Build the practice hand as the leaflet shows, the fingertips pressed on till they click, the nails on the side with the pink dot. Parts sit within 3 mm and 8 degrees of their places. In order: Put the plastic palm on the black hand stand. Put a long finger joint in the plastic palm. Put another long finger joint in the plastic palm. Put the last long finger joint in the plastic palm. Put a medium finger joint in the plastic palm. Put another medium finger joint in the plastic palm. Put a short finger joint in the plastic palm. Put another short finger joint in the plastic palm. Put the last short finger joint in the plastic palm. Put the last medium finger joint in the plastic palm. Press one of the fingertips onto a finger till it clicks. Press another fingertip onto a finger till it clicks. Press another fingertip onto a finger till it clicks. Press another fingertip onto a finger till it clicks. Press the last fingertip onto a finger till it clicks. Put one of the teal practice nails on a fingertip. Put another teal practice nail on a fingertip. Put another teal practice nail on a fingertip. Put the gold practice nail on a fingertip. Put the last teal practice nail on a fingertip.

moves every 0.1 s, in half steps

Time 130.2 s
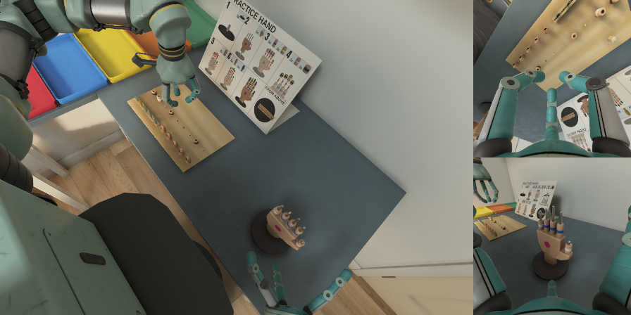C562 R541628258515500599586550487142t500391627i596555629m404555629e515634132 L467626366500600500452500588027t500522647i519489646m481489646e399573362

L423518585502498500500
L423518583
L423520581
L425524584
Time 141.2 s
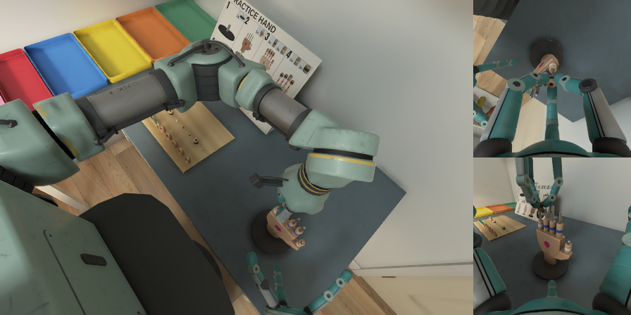C562 R541628258515500599586550487142t500391627i596555629m404555629e514633132 L537617285499600500455500589011t500513647i512493646m487493647e490573335

hold
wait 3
L498498500
hold
L498500500
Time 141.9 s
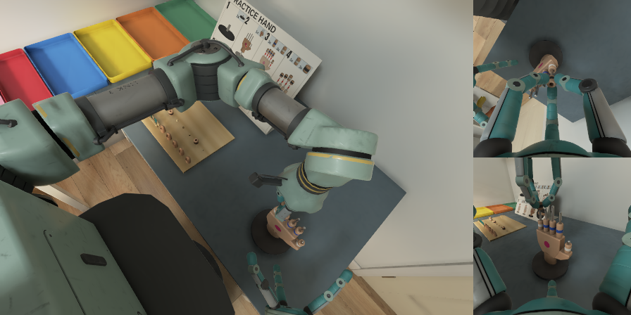C562 R541628258515500599586550487142t500391627i596555629m404555629e514633132 L537617286499600500455500589011t500513647i512493646m487493647e490573335

L498502502
L496504502
L496504502
L496506500
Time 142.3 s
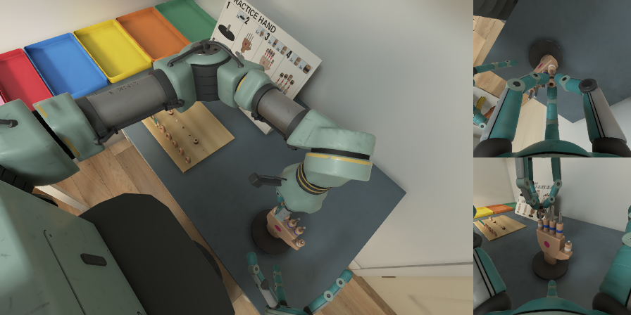C562 R541628258515500599586550487142t500391627i596555629m404555629e514633132 L537618286499600500455500589011t500513647i512493646m487493647e490573335

L496510498
L496512498
L496512498
L498510500
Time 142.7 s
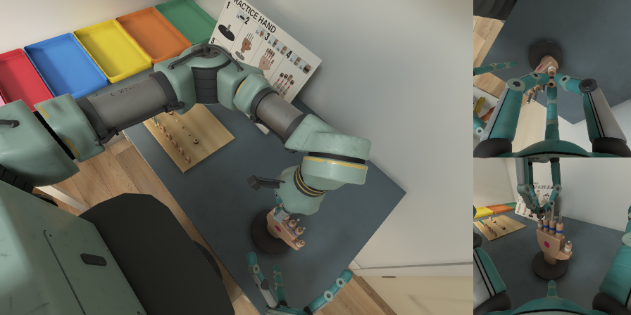C562 R541628258515500599586550487142t500391627i596555629m404555629e514633132 L537620286499600500455500589011t500513647i512493646m487493647e490575335

L498510500
L498506502
hold
hold
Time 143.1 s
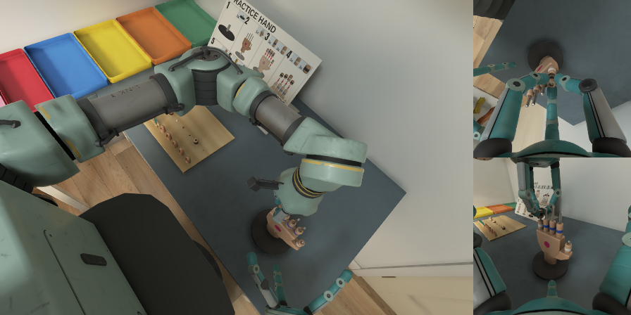C562 R541628258515500599586550487142t500391627i596555629m404555629e514633132 L537622286499600500455500589011t500513647i512493646m487493647e489576335

hold
Lt500496498i495502498m505502498
Lt500501500i499500500m501500500
Lt500502500i501499500m499499500
Lt500503500i502499500m498499500
